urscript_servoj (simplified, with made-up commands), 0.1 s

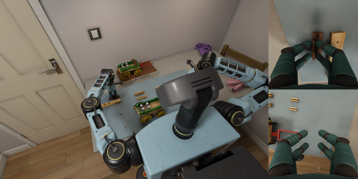R joints 147 90 -129 134 -89 86 -55, 401 -306 985, 34 6 -94, 17 -98 0, 24, tips 19 -20 131, 19 20 131, -19 20 131, -19 -20 131. L joints 86 20 -94 50 -90 83 -156, 616 183 836, 0 0 -100, -100 9 0, 8, tips 19 12 131, 19 -12 131, -19 -13 131, -19 13 131. Torso joints 626. Base. Camera -100 189 1629, 66 -16 -74, -33 -94 -8
right: servoj([2.5601, 1.5737, -2.2554, 2.3445, -1.5597, 1.5007, -0.9657])
right: rq_move(200)
right: set_thumb([0.019, -0.020, 0.131])
right: set_index([0.019, 0.020, 0.131])
right: set_middle([-0.019, 0.020, 0.131])
right: set_ring([-0.019, -0.020, 0.131])
left: servoj([1.4995, 0.3571, -1.6453, 0.8641, -1.5621, 1.4475, -2.7274])
left: rq_move(237)
left: set_thumb([0.019, 0.012, 0.131])
left: set_index([0.019, -0.012, 0.131])
left: set_middle([-0.019, -0.013, 0.131])
left: set_ring([-0.019, 0.013, 0.131])
set_torso([0.626])
set_base([0.000, 0.000, 0.0000])

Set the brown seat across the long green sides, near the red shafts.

right: set_thumb([0.019, -0.021, 0.131])
right: set_ring([-0.019, -0.019, 0.131])
left: servoj([1.4993, 0.3595, -1.6452, 0.8657, -1.5619, 1.4474, -2.7281])
left: rq_move(255)
left: set_thumb([0.019, 0.007, 0.131])
left: set_index([0.019, -0.007, 0.131])
left: set_middle([-0.019, -0.009, 0.131])
left: set_ring([-0.019, 0.008, 0.131])
set_base([0.000, 0.000, 0.0002])
